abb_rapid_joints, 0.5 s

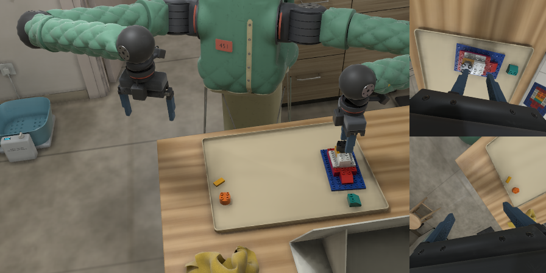R joints 113 36 -86 99 -69 103 -114, 728 -103 264, 0 0 -100, 0 100 0, 110. L joints 107 74 -90 123 102 -101 -25, 594 406 111, 0 0 -100, 96 27 0, 41. Torso joints 480. Camera 1605 334 1067, -69 -23 -68, -25 97 -8
T_ROB_R: MoveAbsJ [112.6,36.3,-86.3,99.3,-69.1,103.4,-113.9], vmax, fine, tool0;
T_ROB_R: g_MoveTo 110.0;
T_ROB_L: MoveAbsJ [107.0,74.4,-90.2,123.1,102.4,-100.8,-24.7], vmax, fine, tool0;
T_ROB_L: g_MoveTo 41.1;
Set_torso [479.6];

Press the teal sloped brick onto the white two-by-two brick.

T_ROB_R: MoveAbsJ [112.7,36.3,-86.2,99.5,-69.0,103.4,-113.8], vmax, fine, tool0;
T_ROB_L: MoveAbsJ [105.1,68.0,-93.0,108.8,98.7,-98.1,-34.3], vmax, fine, tool0;
